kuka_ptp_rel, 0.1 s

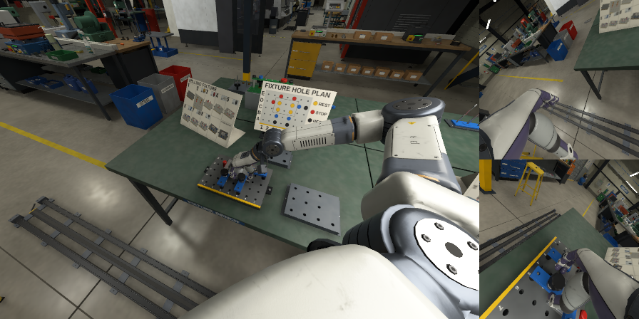R joints 94 67 -119 115 79 -30 3, 480 -235 959, -1 -1 -100, 67 74 -1, 45, tips 14 17 124, 23 77 125, 6 77 125, -10 41 66, -22 39 59. L joints -7 74 45 119 80 -95 17, 412 464 1216, 0 0 -100, -100 0 0, 96, tips 15 12 123, 21 -106 124, 4 -106 125, -13 -107 122, -28 -104 102. Torso joints 784. Base. Head -28 47. Camera 121 -37 1496, 61 -32 -73, -47 -88 0

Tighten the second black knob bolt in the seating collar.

R: PTP_REL {A1 -1.40, A2 -0.74, A3 2.08, A4 -2.61, A5 9.20, A6 -3.03, A7 -13.67}
R: GRIP(45.0)
